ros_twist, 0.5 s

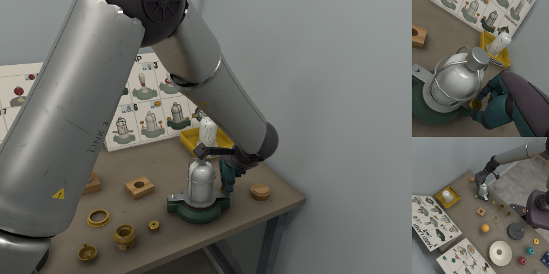R 570 -57 66, 1 0 -100, 78 63 1, 9, tips 15 30 125, 15 64 125, 6 45 69, -10 42 61, -22 41 56. Camera 6 -278 558, 77 39 -50, 48 -87 6

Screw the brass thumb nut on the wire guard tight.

twist: {linear: {x: 0.000, y: 0.000, z: 0.000}, angular: {x: 0.00, y: 0.00, z: 0.00}}
gripper: {position: 0.017}
thumb: {thumb_x: -0.029, thumb_y: -0.028, thumb_z: 0.005}
index: {index_x: 0.018, index_y: 0.027, index_z: 0.006}
middle: {middle_x: 0.000, middle_y: 0.000, middle_z: 0.000}
ring: {ring_x: 0.000, ring_y: 0.000, ring_z: 0.000}
little: {little_x: 0.000, little_y: 0.000, little_z: 0.000}
